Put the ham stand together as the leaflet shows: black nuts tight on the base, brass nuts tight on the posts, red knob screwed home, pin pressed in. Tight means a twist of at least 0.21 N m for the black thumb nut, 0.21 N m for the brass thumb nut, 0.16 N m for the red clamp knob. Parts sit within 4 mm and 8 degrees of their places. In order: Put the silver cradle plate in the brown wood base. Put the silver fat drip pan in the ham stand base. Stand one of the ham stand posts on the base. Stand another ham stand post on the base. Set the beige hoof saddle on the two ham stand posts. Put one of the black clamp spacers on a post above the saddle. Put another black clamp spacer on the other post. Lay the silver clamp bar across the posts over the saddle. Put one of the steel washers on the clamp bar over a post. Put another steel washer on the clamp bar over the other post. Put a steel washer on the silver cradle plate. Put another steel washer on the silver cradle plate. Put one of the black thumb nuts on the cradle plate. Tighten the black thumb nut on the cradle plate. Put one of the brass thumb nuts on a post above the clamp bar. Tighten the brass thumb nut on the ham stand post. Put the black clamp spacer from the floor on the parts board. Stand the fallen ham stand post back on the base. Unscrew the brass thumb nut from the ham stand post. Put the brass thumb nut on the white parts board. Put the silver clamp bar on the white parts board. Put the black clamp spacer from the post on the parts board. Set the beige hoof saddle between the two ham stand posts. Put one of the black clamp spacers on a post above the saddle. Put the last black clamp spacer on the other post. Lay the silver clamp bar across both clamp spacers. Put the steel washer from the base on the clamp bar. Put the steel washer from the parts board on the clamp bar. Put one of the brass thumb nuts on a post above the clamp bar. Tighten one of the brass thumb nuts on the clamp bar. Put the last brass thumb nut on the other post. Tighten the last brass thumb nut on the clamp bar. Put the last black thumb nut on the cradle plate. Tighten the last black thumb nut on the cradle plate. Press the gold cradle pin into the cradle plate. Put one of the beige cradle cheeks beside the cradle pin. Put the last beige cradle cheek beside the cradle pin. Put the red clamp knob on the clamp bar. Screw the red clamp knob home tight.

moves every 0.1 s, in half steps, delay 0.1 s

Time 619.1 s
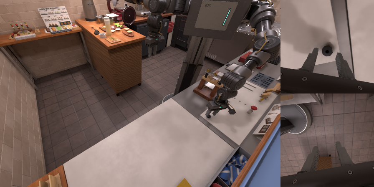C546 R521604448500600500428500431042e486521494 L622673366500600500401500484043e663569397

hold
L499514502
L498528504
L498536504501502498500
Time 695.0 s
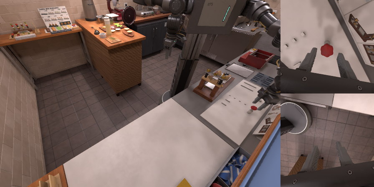C546 R549604441500600500450500414042e501521476 L701660376500600500484500401050e714564429

L498532504
L499534502498500499500
L500526500
hold
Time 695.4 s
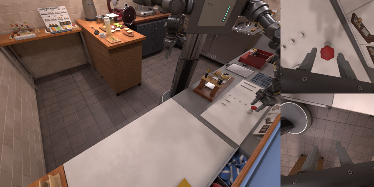C546 R548604441500600500450500414042e501521476 L700665376500600500484500401050e712567430

hold
hold
L500500500500500500460
L500500500500500500460
L500500500500500500460
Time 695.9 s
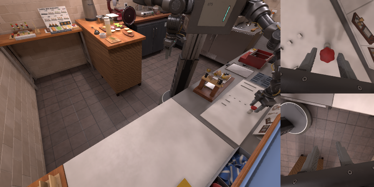C546 R548604441500600500450500414042e501521476 L700667376500600499484499401050e711569430

L500500500500500500460
L500498500500500500467
hold
hold
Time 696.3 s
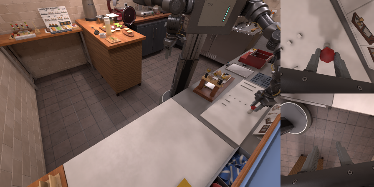C546 R548604441500600500450500414042e501521476 L700667376500600499484499401032e710569430

hold
L500482500
L500462500
L499436502500498500500
L492422508500496500500
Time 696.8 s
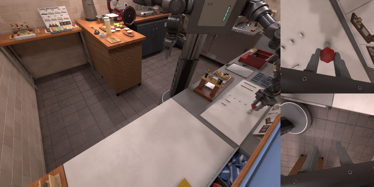C546 R548604441500600500450500414042e501521476 L700663376500600499484500401032e713566430

L468410526500488500500e552430493
L440406547502480501500e541432495
L417404559502472501500e523428497
L409404564502468501500e502418496
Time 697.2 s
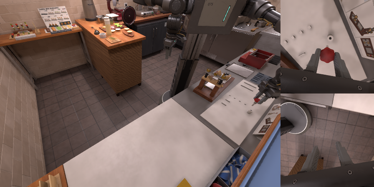C546 R549604441500600500450500414042e501521476 L695647380500600499491499400032e723554429

Re500502500 L407408568502468501500e483410495
L406408570502468501500e467406497
L408410570502466501500e457414500
L406410570502466501500e449418503
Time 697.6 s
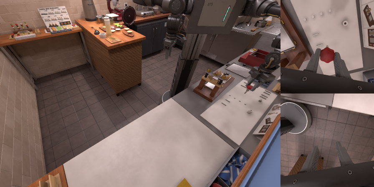C546 R548604441500600500450500414042e501521476 L677629392500600499512499401032e722537428

L404414571502466501500e439416507
L401420572502466501500e432428509
L394432578502462501500e421434513
L389450580502460501500e414450514
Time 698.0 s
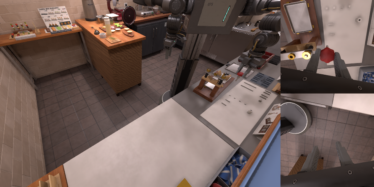C546 R549604441500600500450500414042e501521476 L659612405500600499535499406032e711521429

L399482573503464499500
L411508565502468501500
L441530543502480501500
L472534521500490500500
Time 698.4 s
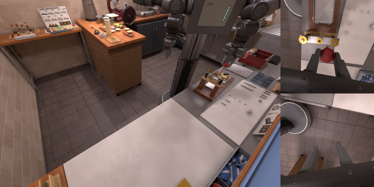C546 R548604441500600500450500414042e501521476 L639607420501600500556499417032e695516431

L493524506
hold
L500500500499500502500
hold
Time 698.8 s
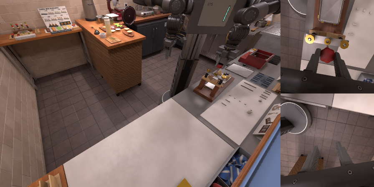C546 R548604441500600500450500414042e501521476 L635612422501600500560499420032e691520430

hold
L506502507
L513506512502500501500
L514508512
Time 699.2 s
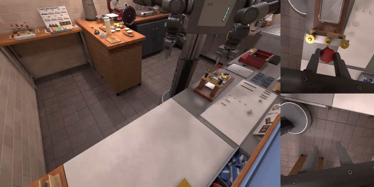C546 R548604441500600500450500414042e501521476 L635612422500600499560499420032e692520430

L511508509
hold
L501502503
hold
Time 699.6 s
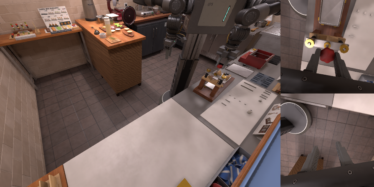C546 R549604441500600500450500414042e501521476 L638613424500600500560500420032e694521430

hold
hold
L502500501
L501504498
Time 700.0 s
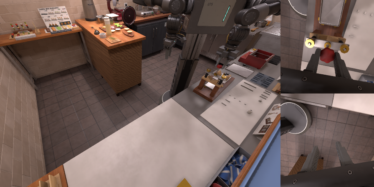C546 R548604441500600500450500414042e501521476 L637613424500600500560500420032e694522430

L501506498499500497500
L501506498
L500506500
L500508500
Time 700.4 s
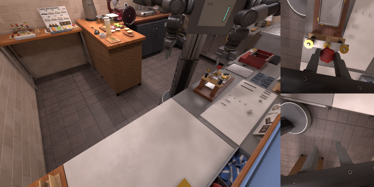C546 R548604441500600500450500414042e501521476 L638615424501600500560499420032e693522430

L499510502
L502512501
L502512501
L500512500
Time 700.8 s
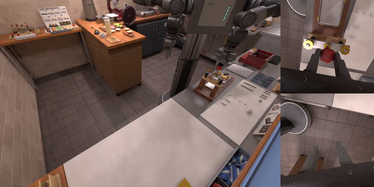C546 R549604441500600500450500414042e501521476 L637617424501600500560499420032e693523429

L500510500
L500510500
L502510501
L502510501
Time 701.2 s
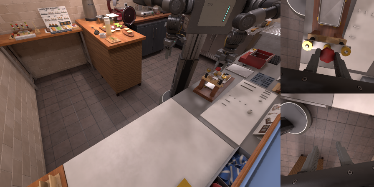C546 R548604441500600500450500414042e501521476 L637619424501600500560499420032e693525429

L502508501
L502506501
L500504500
hold
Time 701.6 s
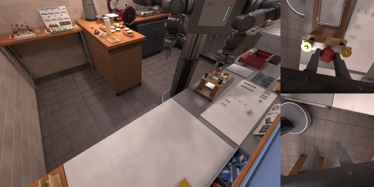C546 R548604441500600500450500414042e501521476 L638620424501600500560499420032e693526429

L500500500
hold
hold
L502500501497546501500e497486503
L502500501497594501500
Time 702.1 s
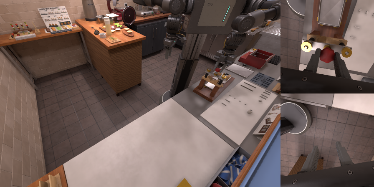C546 R548604441500600500450500414042e501521476 L637620424501600500559499419032e692527429

L500500500497622501500
L501500498500624500500e488474508
L499500497500626500500
L501500498499626502500e489466511
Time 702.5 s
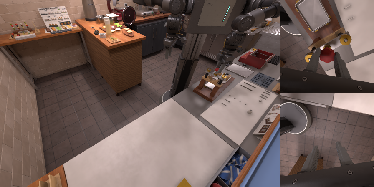C546 R548604441500600500450500414042e501521476 L638621424501600499484499401032e691522430

L501500498499626502500
L501500498499626502500
L501500498500626500500
L501500498500626500500e485474511
